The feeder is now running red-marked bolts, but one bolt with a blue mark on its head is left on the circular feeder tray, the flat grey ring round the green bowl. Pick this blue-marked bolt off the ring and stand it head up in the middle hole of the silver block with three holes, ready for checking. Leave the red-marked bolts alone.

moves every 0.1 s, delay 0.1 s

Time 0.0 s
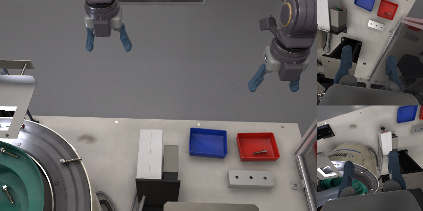C553 R472625387500600500600500499072e440553439 L561629359500600500600500499072e558561424

hold
R500502500 L500502500
R500509500e500509500 L500509500e500509500
R500518500e500518500 L500518500e500518500
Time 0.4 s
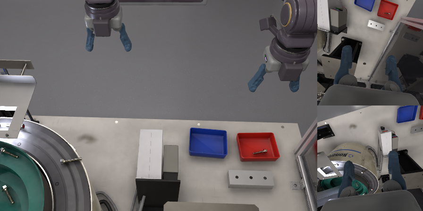C553 R472626387500600500600500499072e440553439 L561629359500600500600500499072e558561424

R500527500e500526499 L500527500e500526500
R500534500e499530498 L500534500e500530499
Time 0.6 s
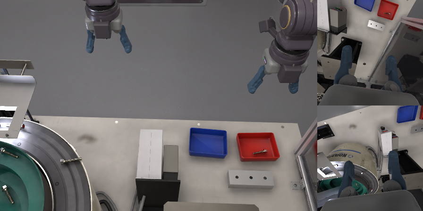C553 R472628387500600500600500499072e440555439 L561631359500600500600500499072e558563424

R500535500e499531498 L500535500e500531499
R500534500e499531499 L500534500e500531499
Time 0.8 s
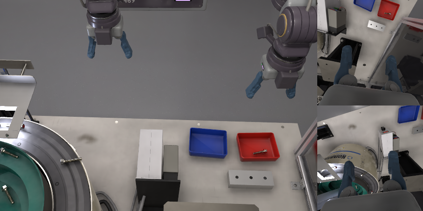C553 R472632387500600500600500499072e440560439 L561635359500600500600500499072e558567424

R500531500e500530500 L500531500e500530500
R500529500e500529501 L500529500e500529500
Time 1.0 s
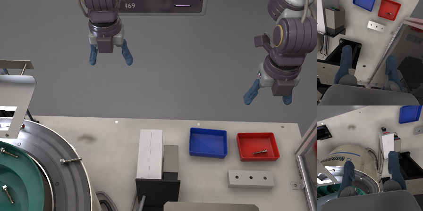C553 R472638387500600500600500499072e439565438 L561641359500600500600500499072e558572424

R500527500e500529501 L500527500e500528501
R500521500e501527503 L500521500e500527502
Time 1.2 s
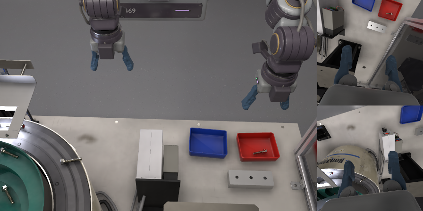C553 R472643387500600500600500499072e439569438 L561646359500600500600500499072e558577424

R500513500 L500513500
hold
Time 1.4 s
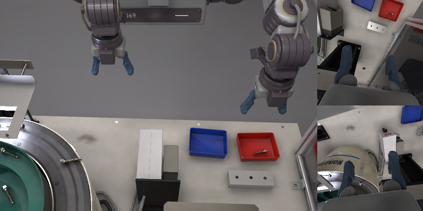C553 R472646387500600500600500499072e439573438 L561649359500600500600500499072e558581424

hold
hold
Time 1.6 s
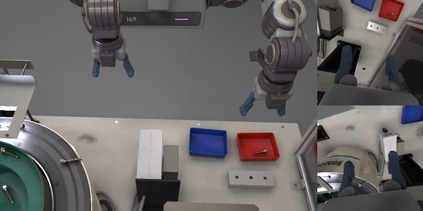C553 R472648387500600500600500499072e440576439 L561651359500600500600500500072e558583424

hold
B500500501
B499499507
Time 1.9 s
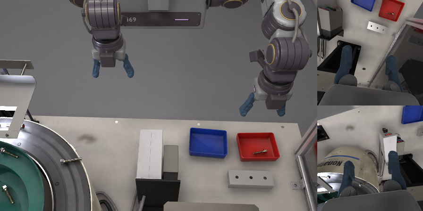C553 R472648387500600500600500499072e440576439 L561651359500600500600500499072e558584424

B497499517
B495498529
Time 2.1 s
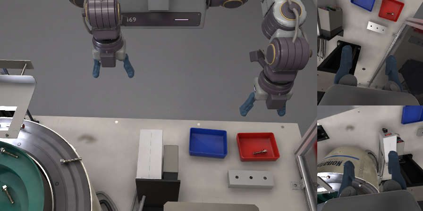C553 R472648386500600500600500500072e440576439 L561651359500600500600500500072e558584425

B493496540
B492495551
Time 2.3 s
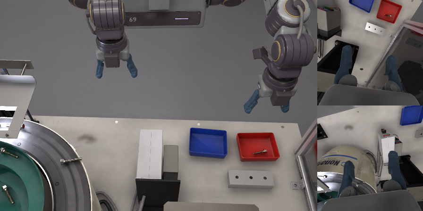C553 R475648386500600500600500504072e441576437 L565651362500600500600500504072e560584428

B491494561
B489494569
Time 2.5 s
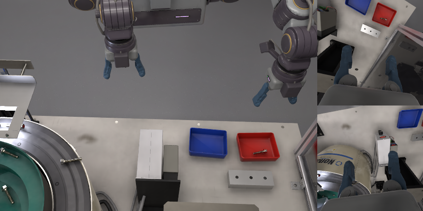C553 R480648386500600500599500511072e442576435 L572651369500600500599500511072e562584434

B488493575
B487492579
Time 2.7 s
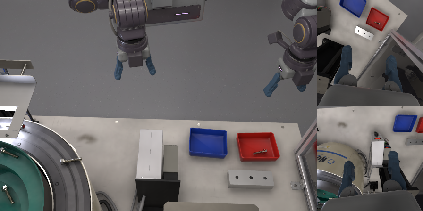C553 R488648387500600500598500520072e445576432 L580651378500600500598500520072e564584442

B487492582
B487492584
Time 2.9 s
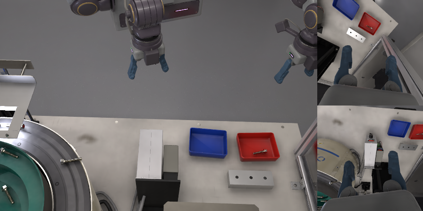C553 R496648389500600500595500531072e449576428 L589651390500600500595500531072e566584452

B487492583
B487492581
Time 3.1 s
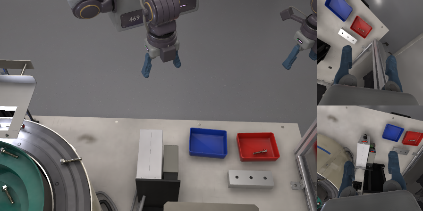C553 R504648391500600500591500542072e453576425 L597651404500600500591500542072e566583462

B488493576
B489493571
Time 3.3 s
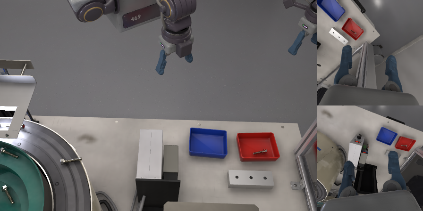C553 R512648395500600500585500552072e457576423 L603651418500600500585500552072e566583473

B490494563
B491495555
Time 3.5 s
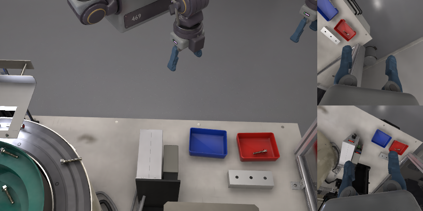C553 R519648399500600500579500561072e462576421 L607651432500600500579500561072e564583482

B493496544
B495497533
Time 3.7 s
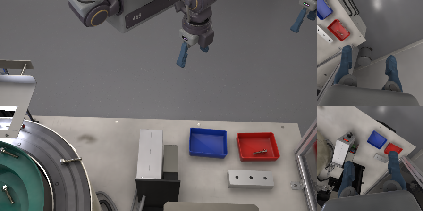C553 R524648403500600500574500567072e465576420 L608651442500600500574500567072e562583489

B497498522
hold
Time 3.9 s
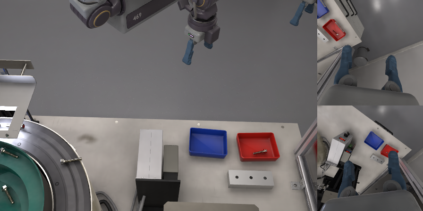C553 R527648405500600500571500571072e467576419 L609651449500600500571500571072e561584493

hold
hold
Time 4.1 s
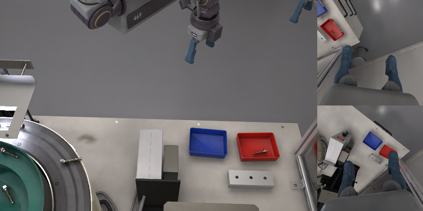C553 R528648406500600500569500572072e468576419 L610651452500600500569500572072e560584495

hold
hold
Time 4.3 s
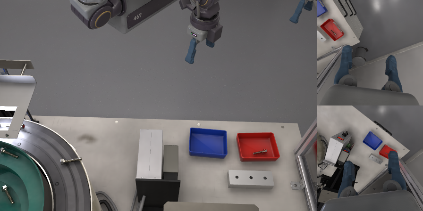C553 R528648406500600500569500572072e468576419 L610651451500600500569500572072e560584494

R491501492502504500500
R480502483504508499500
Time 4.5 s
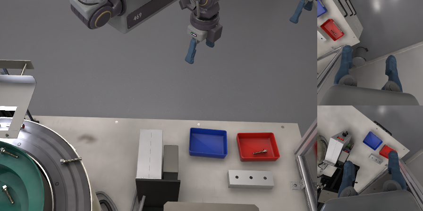C553 R528648406500600500569500572072e468576419 L610651451500600500569500572072e560584494

R465503472506515499500
R455503464508519499500
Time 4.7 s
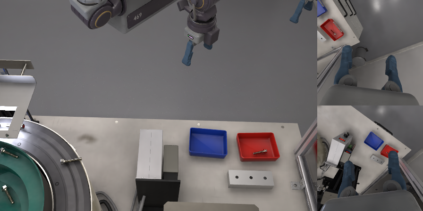C553 R525648403501600502572498569072e466576417 L610651451500600500569500572072e560584494

R449502458510523499500
R448501456510524499500
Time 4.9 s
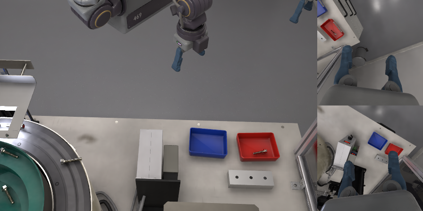C553 R518649398502600506579495561072e461576414 L610651451500600500569500572072e560584494

R447500455511525499500
R448500456511525499500e463513481
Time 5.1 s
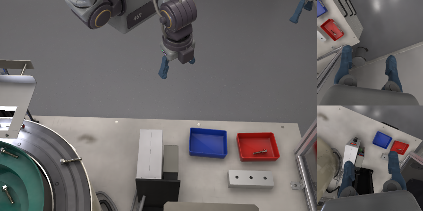C553 R510649391504599512586491550072e454577411 L610651451500600500569500572072e560584494

R448501457511525499500e465518477
R450502458510525499469e468521475
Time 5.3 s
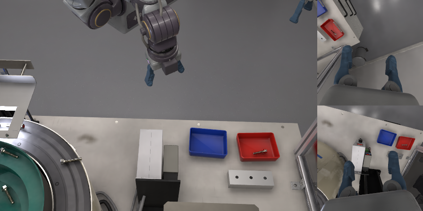C553 R502648384507598517592487538072e448579408 L610651451500600500569500572072e560584494

R453504460510524499500e475520479
R456504461510524500500e483517483
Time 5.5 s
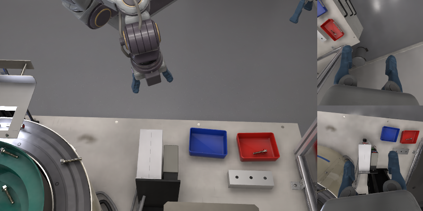C553 R495649378511597521596484525072e442582405 L610651451500600500569500572072e560583494

R458504461511525500500e490513487
R459503461510525500500
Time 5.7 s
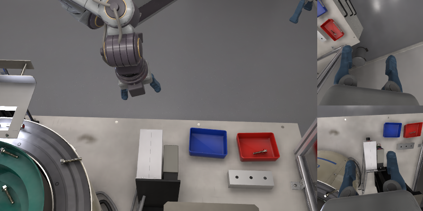C553 R488649372514596525598483512062e439585402 L610651451500600500569500572072e560584494

R459503462510525499500
R460504464510525499500
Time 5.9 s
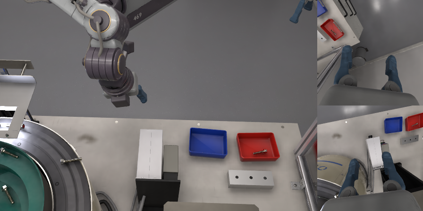C553 R482650366518594529598482497044e438587400 L610651451500600500569500572072e560583494

R460505466510525499500
R461506467510525499500
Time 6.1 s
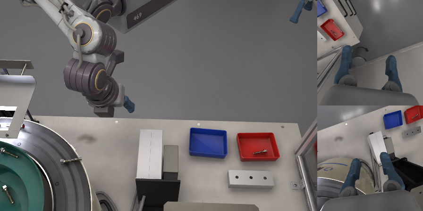C553 R476650361523592531597481484041e437588398 L610651451500600500569500572072e560583494

R463505468510525499500
R465505469510525499500
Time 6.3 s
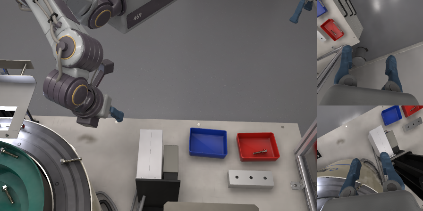C553 R470651356528590533594482470041e438590396 L610651451500600500569500572072e560583494

R466504470510525499500
R467504471510525499500
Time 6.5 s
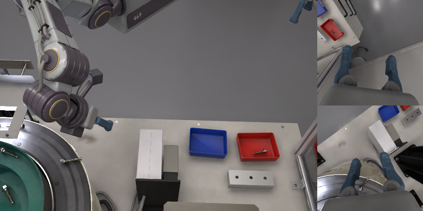C553 R465652351533588534589483457041e439592394 L610651451500600500569500572072e560583494

R469505472510525499500
R471505473510524499500
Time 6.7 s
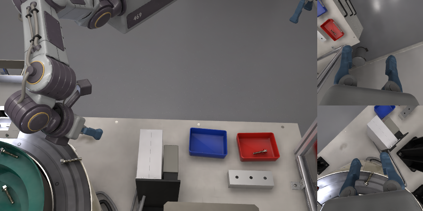C553 R460652347538586535582485445041e440595391 L610651451500600500569500572072e560583494

R473506474510525499500
R474506476510525499500
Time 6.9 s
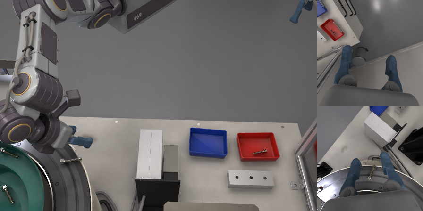C553 R456653343543583534574488434041e440598388 L610651451500600500569500572072e560583494

R476506478511525499500
R478506479510524499500e488527489
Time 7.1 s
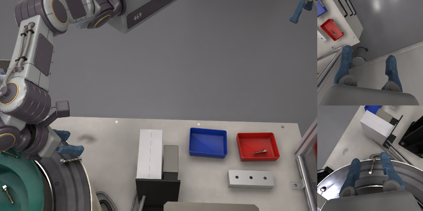C553 R452654339548581533565492425041e440603385 L610651451500600500569500572072e560583494

R482505482509521499500e486522493
R487505486507517499500e485516497
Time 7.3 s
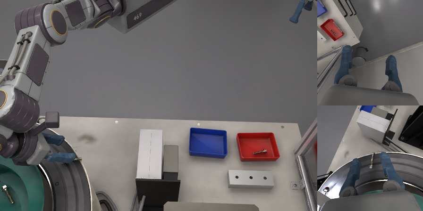C553 R448655336553579531555496417041e439607383 L610651451500600500569500572072e560583494

R492503491504512499500
hold
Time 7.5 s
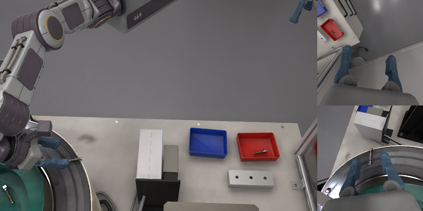C553 R446656334556578529548499412041e437610382 L610651451500600500569500572072e560584494

hold
hold
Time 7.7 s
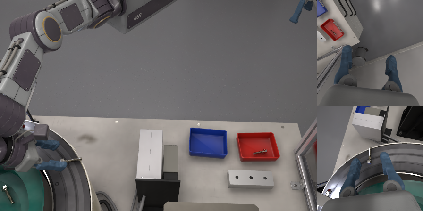C553 R446656334557577528544500410041e436611382 L610651451500600500569500572072e560584494

hold
hold
R500506501500500499500
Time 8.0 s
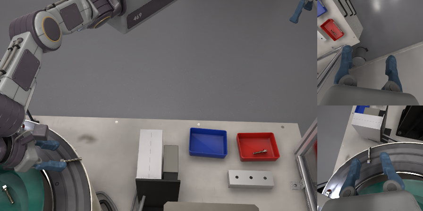C553 R446656333557577528544500410041e435611382 L610651451500600500569500572072e560584494

R501513501501500499500
R501519502501500498500
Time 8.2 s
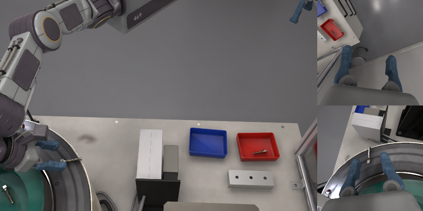C553 R446657333558577528544500410041e435611382 L610651451500600500569500572072e560584494

R501521503
R501520502
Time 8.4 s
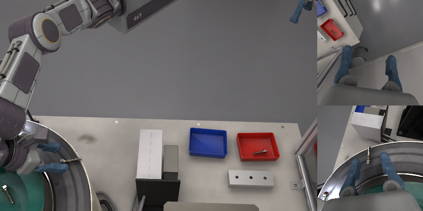C553 R446660334558576528544500410041e435612382 L610651451500600500569500572072e560584494

R501518501
R500514499
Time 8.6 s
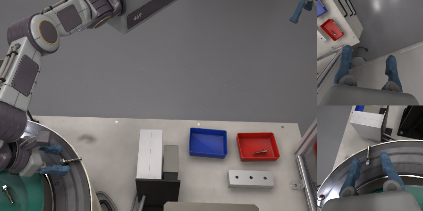C553 R446663334559576528544500410041e434613382 L610651451500600500569500572072e560584494

R500511499
hold
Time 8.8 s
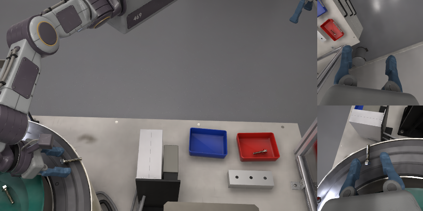C553 R446665334559576528544500410041e433614382 L610651451500600500569500572072e560584494

hold
hold
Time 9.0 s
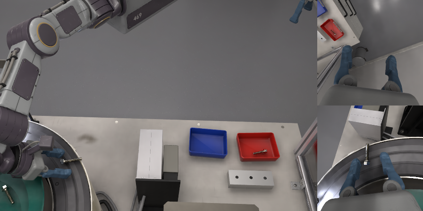C553 R446666334559576528544500410041e433615382 L610651451500600500569500572072e560584494

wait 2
R501501500
R502502500500499500480
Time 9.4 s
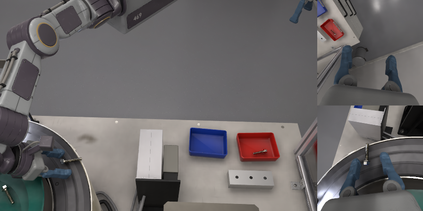C553 R446666334559576528544500410041e433615382 L610651451500600500569500572072e560584494

hold
hold
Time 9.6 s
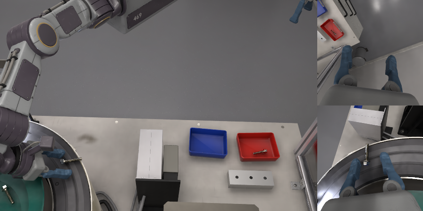C553 R446667334559576529544500410040e433615382 L610651451500600500569500572072e560584494

hold
hold
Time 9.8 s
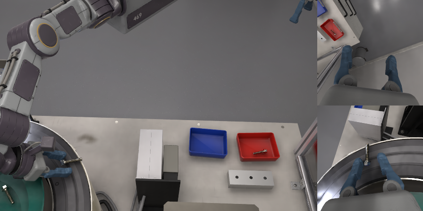C553 R447667334559576529544500410026e433615381 L610651451500600500569500572072e560584494

hold
hold
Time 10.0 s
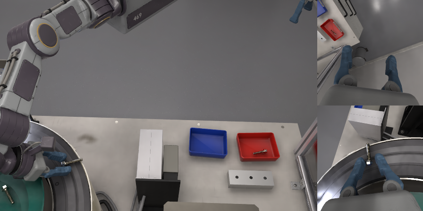C553 R447667334559576529544500410021e433615381 L610651451500600500569500572072e560584494

hold
R501500501
R502500502
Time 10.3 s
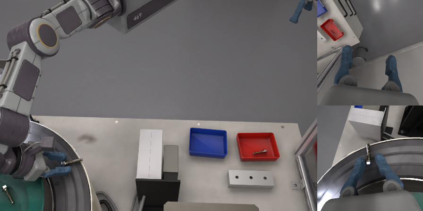C553 R447667334558576529544500410021e433615381 L610651451500600500569500572072e560584494

hold
hold
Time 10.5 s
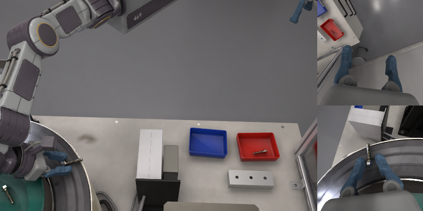C553 R447667334558576529544500410021e433615382 L610651451500600500569500572072e560584494

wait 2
R500500500501500500479
hold
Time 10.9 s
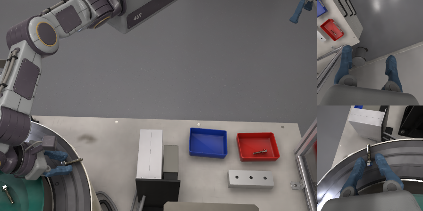C553 R447667334558576529544500410021e433615382 L610651451500600500569500572072e560584494

hold
hold
